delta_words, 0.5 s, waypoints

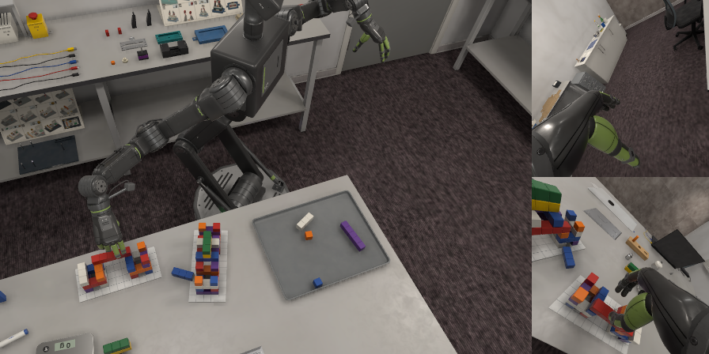R -401 1311 664, -2 100 -3, 41 -2 -91, 37, tips 15 21 124, 24 73 125, 6 73 125, -10 40 66, -21 39 60. L 471 1102 1420, 0 100 0, -91 0 42, 96, tips 15 12 123, 21 -106 124, 4 -106 125, -13 -107 122, -28 -104 102. Base. Camera 1469, 5 81 59, 100 -6 0

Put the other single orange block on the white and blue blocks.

R right 193 up 49 away 39 tipaway 1 ccw 24 open 1t500500500i500500500m500500500r500500500l500500500 L right 0 tipaway 0 B500500500
